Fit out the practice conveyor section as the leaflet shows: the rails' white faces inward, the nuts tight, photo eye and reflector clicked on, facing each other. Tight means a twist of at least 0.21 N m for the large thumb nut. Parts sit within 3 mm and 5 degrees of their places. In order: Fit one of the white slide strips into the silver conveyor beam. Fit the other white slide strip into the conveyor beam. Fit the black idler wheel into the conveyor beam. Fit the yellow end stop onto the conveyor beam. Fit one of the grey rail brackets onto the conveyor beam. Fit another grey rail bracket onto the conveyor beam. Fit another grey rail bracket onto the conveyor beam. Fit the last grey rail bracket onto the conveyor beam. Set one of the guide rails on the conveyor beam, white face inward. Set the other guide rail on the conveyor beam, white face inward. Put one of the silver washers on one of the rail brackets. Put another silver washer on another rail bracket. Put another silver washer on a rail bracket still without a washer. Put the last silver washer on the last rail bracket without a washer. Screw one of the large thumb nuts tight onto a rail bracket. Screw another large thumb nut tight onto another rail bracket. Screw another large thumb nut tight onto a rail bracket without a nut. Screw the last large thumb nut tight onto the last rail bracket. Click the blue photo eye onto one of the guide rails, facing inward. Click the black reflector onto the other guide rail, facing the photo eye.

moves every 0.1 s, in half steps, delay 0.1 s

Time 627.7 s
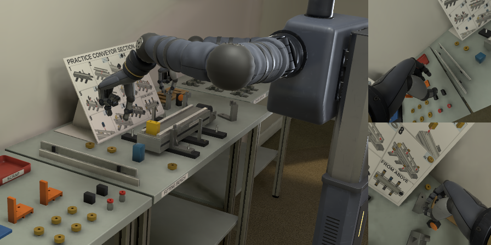C519 R497647771500600500409500541008t515529624i516561626m507544569r490540561l479540554e597591743 L467612586500600500586500449022t515479624i515428625m506456574r490460566l478461560e530556505

R510424488t502515496m500500497r500501498l500501498e516464518
R523410472e532460523
R537412449498500500500m500500497r500501498l500501499e547464525
R552430425498502500500
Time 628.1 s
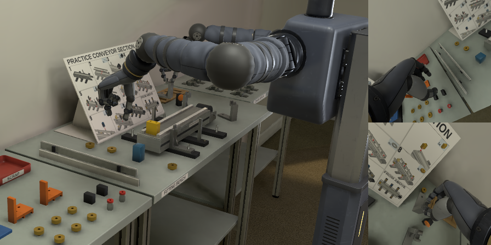C519 R499632768500600500409500541008t515529624i517561626m507544565r490540558l479540552e601585746 L467612586500600500586500449022t515479624i515428625m506456574r490460566l478461560e530556505

R560452407
R548468395m500501499r499502499l500501499 L500498500
R525478385498502498500
R499480380
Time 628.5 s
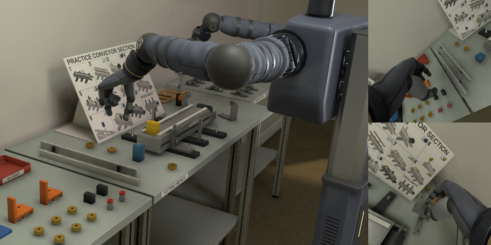C519 R510621749499600500409499542008t515529624i517561626m507544563r490541557l478541551e612582750 L468612586500600500586500449022t515479624i515428625m506456574r490460566l478461560e530556505

R477482379498502498500e444494487
R461484381500504500500e421494476
R453486385500504500500t503515496r500501500e411494468
R446486389
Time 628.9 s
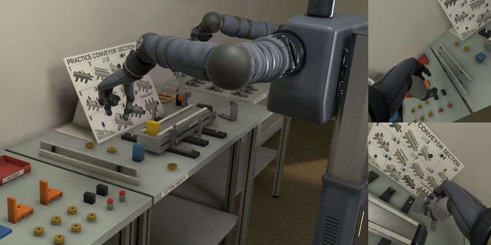C519 R506617724499600500410500544009t515529624i517561626m507545563r490542556l478542551e602581747 L467612586500600500586500449022t515479624i515428625m506456574r490460566l478461560e530556505

R442486393498502498500
R438490393
R438494393500502500500
R440508395e418500428
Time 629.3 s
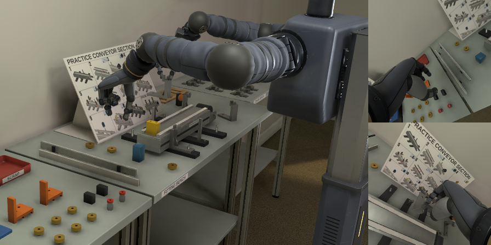C519 R496614703500600499411501545009t516529624i517561626m507545563r490543556l478542551e581580736 L467612587500600500586500449022t515479624i515428625m506456574r490460566l478461560e530556505

R444528399500502502500e426504424
R456548417500502502500
R469566445
R485570472
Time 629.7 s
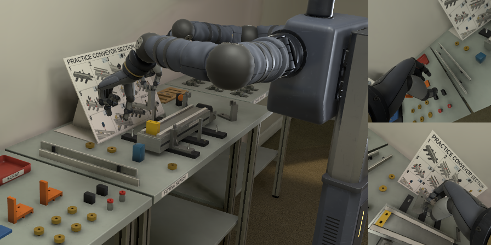C519 R483618681500600499412501547009t516529625i517561626m507545563r490543556l478542551e565582721 L467612586500600500586500449022t515479624i515428625m506456574r490460566l478461560e530556505

R494556490
R500534500
R502514500
hold
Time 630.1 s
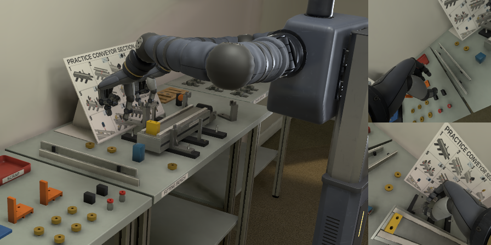C519 R480632675500600499412500547009t516529625i517561626m507545563r490543556l478542551e564588717 L467612587500600500586500449022t515479624i515428625m506456574r490460566l478461560e530556505

hold
hold
R504510498502502500500
R508518496
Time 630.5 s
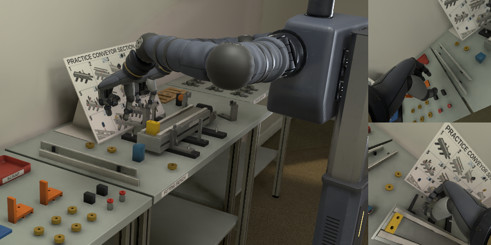C519 R480633675500600499412500547009t516529625i517561626m507545563r490543556l478542551e564589717 L467612586500600500586500449022t515479624i515428625m506456574r490460566l478461560e530556505

R508518496502502498500
R504510498
R502504498
hold
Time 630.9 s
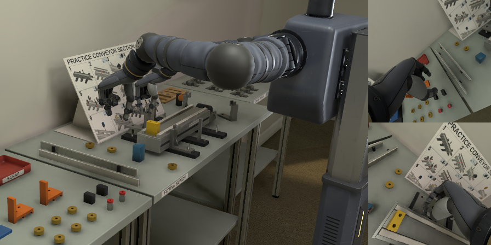C519 R481636674501600501412500548009t516529625i517561626m507545563r490543556l478542551e564590716 L467612586500600500586500449022t515479624i515428625m506456574r490460566l478461560e530556505

hold
hold
R502502500502500500500
R502504498
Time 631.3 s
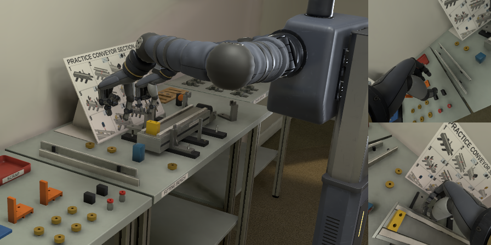C519 R481636674501600501412500548009t516529625i517561626m507545563r490543556l478542551e564591716 L467612586500600500586500449022t515479624i515428625m506456574r490460566l478461560e530556505

R502508498t503516496i501485495
R502510500e498498500
R502512500500502500500
R500510500
